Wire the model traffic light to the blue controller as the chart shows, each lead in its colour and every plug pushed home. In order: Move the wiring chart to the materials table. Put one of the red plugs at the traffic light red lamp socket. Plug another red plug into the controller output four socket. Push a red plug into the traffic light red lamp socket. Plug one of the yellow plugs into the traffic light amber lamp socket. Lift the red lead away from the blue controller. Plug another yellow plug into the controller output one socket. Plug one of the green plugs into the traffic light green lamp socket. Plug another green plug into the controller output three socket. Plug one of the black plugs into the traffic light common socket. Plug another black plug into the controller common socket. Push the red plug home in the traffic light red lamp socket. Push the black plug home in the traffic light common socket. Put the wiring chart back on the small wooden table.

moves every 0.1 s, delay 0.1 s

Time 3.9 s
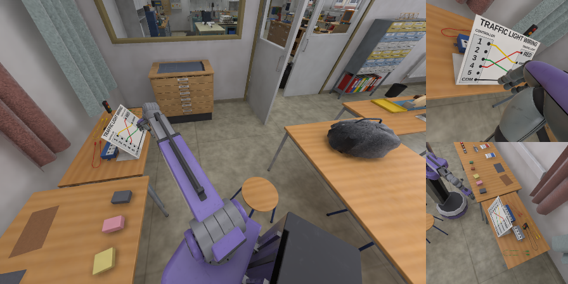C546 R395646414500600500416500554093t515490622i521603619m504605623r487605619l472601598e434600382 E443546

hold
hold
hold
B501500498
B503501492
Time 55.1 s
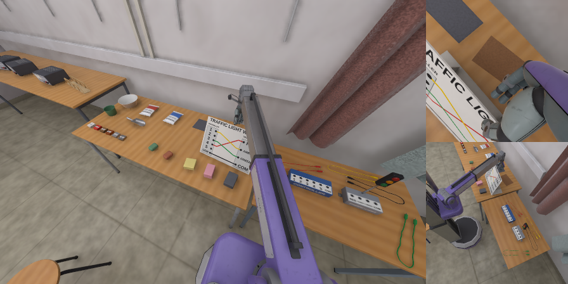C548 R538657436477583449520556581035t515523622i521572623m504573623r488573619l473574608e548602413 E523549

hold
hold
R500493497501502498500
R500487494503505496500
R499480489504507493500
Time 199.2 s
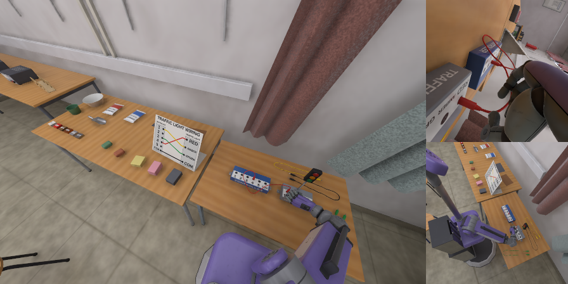C549 R616706334508538592400498509008t517528604i518567605m506536586r492531578l482533570e622671277 E523549

R512494486492494491500
R515493484489492489500
R518492485488491487500
R519491487487492487500
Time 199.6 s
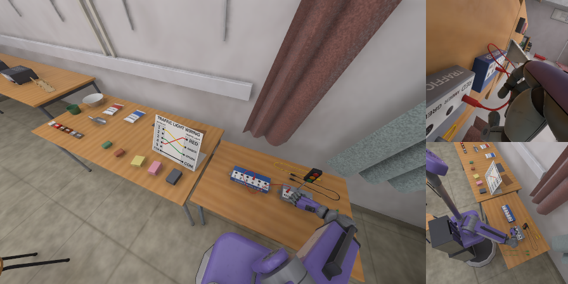C549 R620704330505545589400509501008t517528604i518567605m506536586r492531578l482533570e625664276 E523549

R519491488487492486500
R519490489487493486500
R518490490487493486500
R517490491486493486500
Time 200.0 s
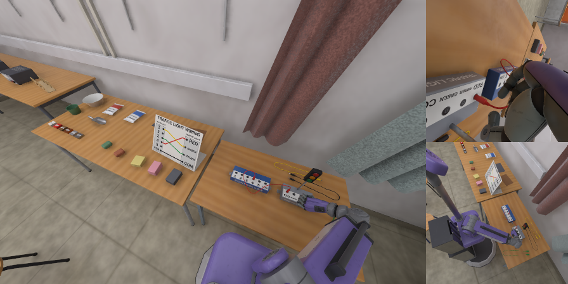C549 R628701324505558581404526487008t517528604i518567605m506536586r492531578l482533570e630653279 E523549

R516490491486493486500
R516489491487494486500
R516489491487494486500
R516489491487494485500
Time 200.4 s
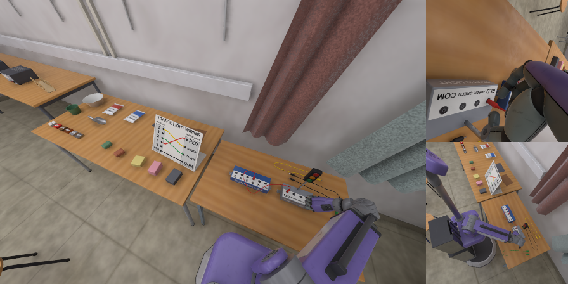C549 R634698320510570570412539473008t517528604i518567605m506536586r492531578l482533570e631643283 E523549

R516489491487494485500
R517489492487494485500
R517489493486494486500
R518488493486493486500
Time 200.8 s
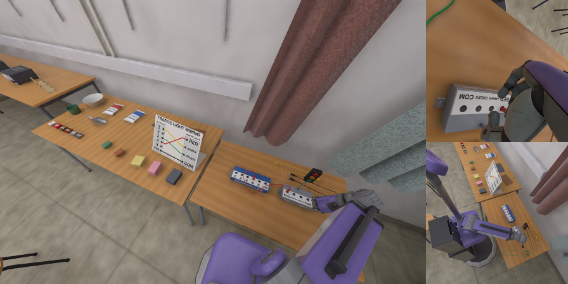C549 R641694317519579559424550459008t517528604i518567605m506536586r492531578l482533570e630635288 E523549

R518488494486493486500
R520488494486493486500
R521489495486494487500
R522489495486494487500
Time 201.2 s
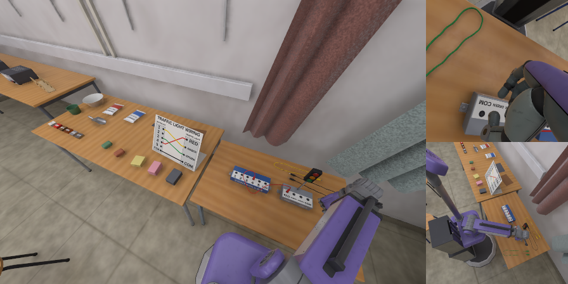C549 R649690314529584546438553442008t517528604i518567605m506536586r492531578l482533570e628630294 E523549

R523489496486493487500
R524489497485493488500
R525489498485493488500
R526490498485493488500
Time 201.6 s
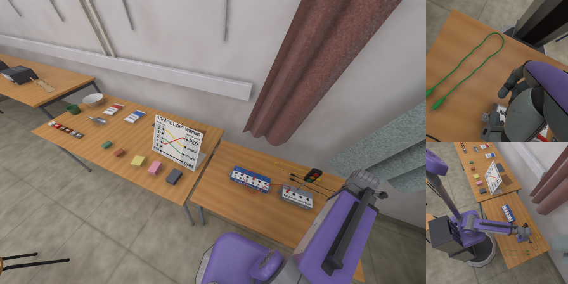C549 R658686311539586534452550428008t517528604i518567605m506536586r492531578l482533570e629627301 E523549

R527490498485493488500
R526490498485493488500
R522491499487494490500
R516493499490495492500
